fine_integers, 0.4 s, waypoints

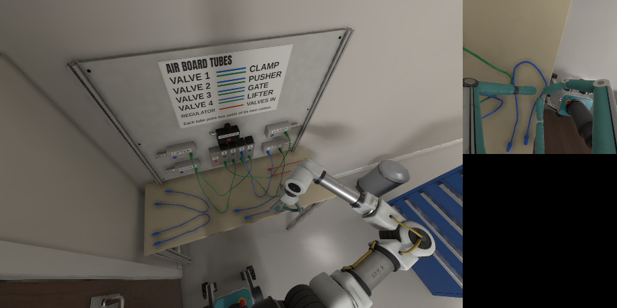R 425 -346 16, 0 0 -100, -95 31 0, 15, tips 0 -14 168, 12 7 168, -12 7 167. Base. Head -16 53. Camera 218 -31 863, 57 -17 -80, -28 -96 0
42543,-34583,1616,18417,-25440,-44,1500,0,-1378,16753,1212,683,16768,-1226,679,16741,0,0,0,-2873,9296

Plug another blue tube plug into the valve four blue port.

42770,-33816,2416,19272,-24985,259,1593,0,-1569,16753,1312,782,16768,-1249,682,16753,6,-53,-3,-2876,9313
